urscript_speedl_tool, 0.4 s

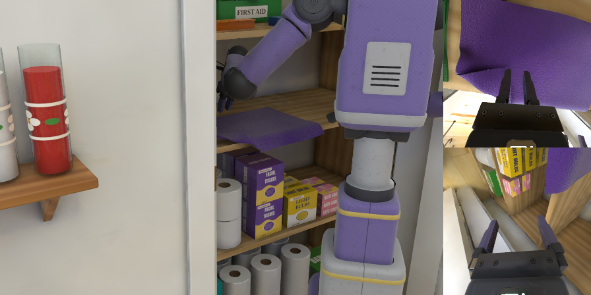R 386 460 1396, -15 81 56, -44 -56 70, 68. L 9 393 1429, -22 92 34, 76 -6 64, 20. Camera 1357, 0 34 94, 100 0 0

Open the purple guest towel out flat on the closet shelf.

speedl(in_tool([-0.004, 0.018, -0.025, 0.00, 0.00, 0.00]), a=5) # right
rq_move(0) # right
speedl(in_tool([0.001, 0.000, -0.002, 0.00, 0.00, 0.00]), a=5) # left
rq_move(180) # left
